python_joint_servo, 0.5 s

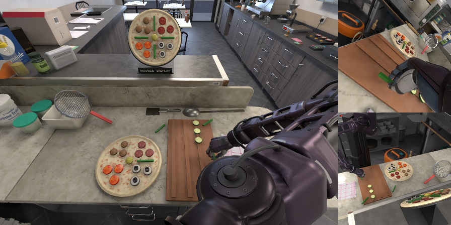R joints 59 115 -119 108 -14 26 58, 164 -428 57, 0 0 -100, 76 65 0, 6, tips 12 30 104, 20 47 105, 5 49 105, -8 34 53, -18 33 48. Torso joints 856. Base. Head -48 44. Camera 103 -65 631, 48 -53 -70, -75 -67 0
arm.servo_j([1.028, 2.007, -2.083, 1.893, -0.249, 0.458, 1.016])
arm.gripper.move(0.006)
arm.move_thumb(0.012, 0.030, 0.104)
arm.move_index(0.020, 0.047, 0.105)
arm.move_middle(0.005, 0.049, 0.105)
arm.move_ring(-0.008, 0.034, 0.053)
arm.move_little(-0.018, 0.033, 0.048)
torso.move(0.856)
base.move(0.000, 0.000, 0.000)
head.move(-0.843, 0.775)

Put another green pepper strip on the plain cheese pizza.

arm.servo_j([1.007, 2.011, -2.057, 1.913, -0.256, 0.449, 1.033])
arm.gripper.move(0.000)
arm.move_thumb(0.014, 0.042, 0.100)
arm.move_index(0.018, 0.040, 0.103)
arm.move_middle(0.005, 0.043, 0.103)
arm.move_ring(-0.008, 0.033, 0.050)
arm.move_little(-0.017, 0.033, 0.046)
